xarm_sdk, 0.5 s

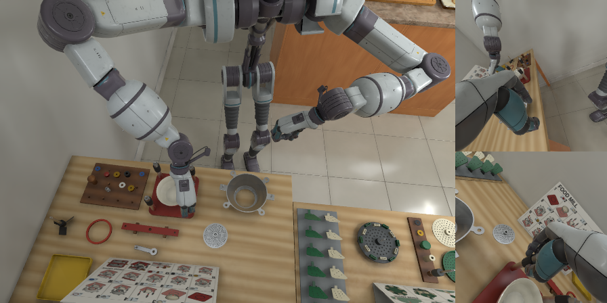R 585 -389 130, -2 -15 -99, 100 0 -2, 17, tips 20 39 153, 33 77 154, 9 75 153. L 413 23 226, -2 -2 -100, 2 100 -2, 23, tips 21 -28 153, 22 -88 154, 9 -54 93. Base. Camera 936 -322 1113, -49 11 -87, 17 98 3
right.set_servo_cartesian([584.7, -389.3, 129.6, -178.9, 8.7, 90.4])
right.set_gripper_position(120)
right.move_thumb(19.9, 38.8, 152.6)
right.move_index(33.0, 76.9, 154.2)
right.move_middle(9.2, 74.9, 153.3)
left.set_servo_cartesian([413.5, 23.1, 225.9, -179.0, -1.3, 178.8])
left.set_gripper_position(165)
left.move_thumb(21.5, -27.9, 153.0)
left.move_index(22.1, -88.5, 154.2)
left.move_middle(8.6, -54.3, 92.9)
base.move(0.0, 0.0, 0.0)

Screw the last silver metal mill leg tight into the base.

right.set_servo_cartesian([586.0, -388.4, 128.8, -179.0, 10.3, 21.3])
right.set_gripper_position(13)
right.move_thumb(22.4, 50.7, 148.9)
right.move_index(32.2, 70.3, 152.4)
right.move_middle(8.5, 70.2, 151.5)
left.set_servo_cartesian([414.1, 23.4, 225.5, -179.0, -1.3, 178.8])
left.set_gripper_position(166)
left.move_thumb(21.3, -27.6, 153.1)
left.move_index(21.8, -88.5, 154.2)
left.move_middle(8.5, -54.2, 92.6)
base.move(0.1, 0.0, 0.0)
